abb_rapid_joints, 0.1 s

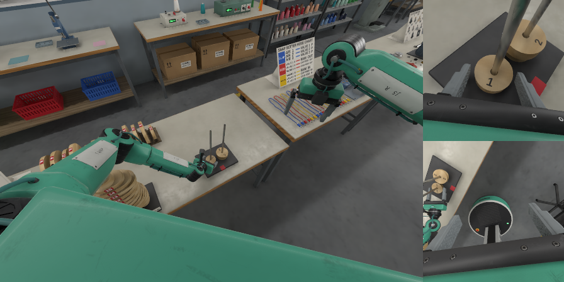R joints 83 41 -75 98 -94 100 -120, 611 -210 1233, 0 1 -100, -9 -100 -1, 110. L joints 54 25 -118 75 -19 -42 -62, 614 135 779, 74 -19 -64, -25 -97 -1, 73. Torso joints 853. Base. Camera 130 15 1636, 59 13 -80, 22 -98 0
T_ROB_R: MoveAbsJ [82.8,41.2,-75.4,97.6,-94.1,100.1,-119.8], vmax, fine, tool0;
T_ROB_R: g_MoveTo 110.0;
T_ROB_L: MoveAbsJ [53.9,25.4,-118.3,75.2,-18.7,-42.1,-61.8], vmax, fine, tool0;
T_ROB_L: g_MoveTo 73.2;
Set_torso [853.5];
Set_base [0.0,0.0,0.0];

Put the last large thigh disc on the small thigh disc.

T_ROB_L: MoveAbsJ [53.5,27.8,-118.5,80.0,-19.7,-45.0,-62.2], vmax, fine, tool0;
